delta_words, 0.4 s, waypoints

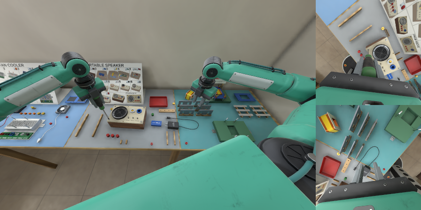R 222 432 397, 0 100 -1, 64 0 -77, 30. L -298 396 358, -3 100 2, 70 1 72, 29. Base. Head -20 49. Camera 620, 0 75 66, 100 0 0

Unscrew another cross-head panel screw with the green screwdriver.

R down 1 tipaway 0 L left 2 up 4 near 2 ccw 41 close 29 B500499500 E500500
